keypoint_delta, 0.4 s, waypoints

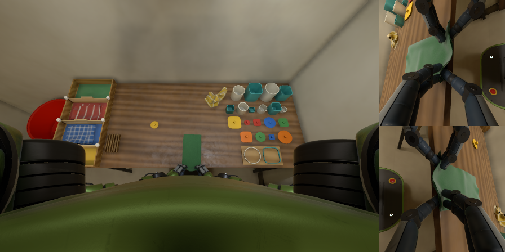R 52 965 92, -50 62 60, 1 -70 72, 0, tips 0 -9 148, 12 8 148, -12 8 149. L -33 965 96, 50 62 60, 0 69 -72, 0, tips 0 7 147, 12 -7 148, -12 -7 148. Base. Head 0 69. Camera 986, 0 93 36, 100 0 0

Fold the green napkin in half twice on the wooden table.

R500502498t500512495i500492496m500492496 L500502498500500499500500499t500489495i500510496m500509496 B500500500 E500500
